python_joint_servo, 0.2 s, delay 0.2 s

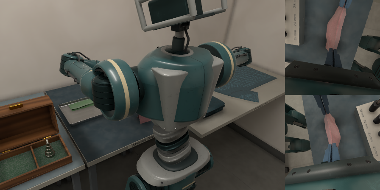R joints 60 77 -87 125 -86 49 -52, 318 -208 81, 0 53 -85, 100 0 0, 2. L joints 85 7 -108 106 -102 64 13, 319 -76 79, 0 -17 -98, -100 0 0, 2. Torso joints 475. Base. Camera -458 453 718, 71 -48 -51, -54 -84 5
right.servo_j([1.040, 1.351, -1.526, 2.187, -1.502, 0.857, -0.902])
right.gripper.move(0.002)
left.servo_j([1.491, 0.115, -1.879, 1.858, -1.786, 1.122, 0.220])
left.gripper.move(0.002)
torso.move(0.475)
base.move(0.000, 0.000, 0.000)

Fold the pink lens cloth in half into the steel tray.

right.servo_j([1.098, 1.288, -1.480, 2.267, -1.547, 0.925, -0.717])
left.servo_j([1.562, 0.234, -1.851, 1.982, -1.732, 1.147, 0.204])
left.gripper.move(0.003)
